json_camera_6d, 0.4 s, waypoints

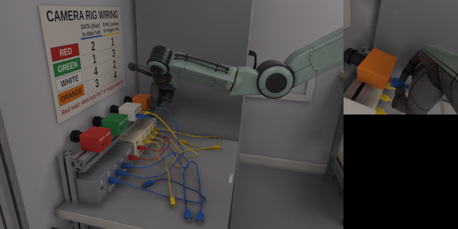R -60 -27 1050, -22 85 48, 34 -39 85, 4, tips 22 39 128, 25 70 130, 8 54 76, -13 51 67. Camera 512, 0 -93 -36
{"arm": {"position": [-0.060, -0.027, 1.050], "rotation": [-0.914, -0.348, 0.208, 0.343, -0.391, 0.854], "gripper": 0.004, "thumb": [0.022, 0.039, 0.128], "index": [0.025, 0.070, 0.130], "middle": [0.008, 0.054, 0.076], "ring": [-0.013, 0.051, 0.067]}}

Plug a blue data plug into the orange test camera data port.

{"arm": {"position": [-0.066, -0.027, 1.052], "rotation": [-0.914, -0.349, 0.208, 0.343, -0.390, 0.854], "gripper": 0.000, "thumb": [0.023, 0.048, 0.124], "index": [0.026, 0.060, 0.125], "middle": [0.008, 0.053, 0.077], "ring": [-0.013, 0.051, 0.067]}}
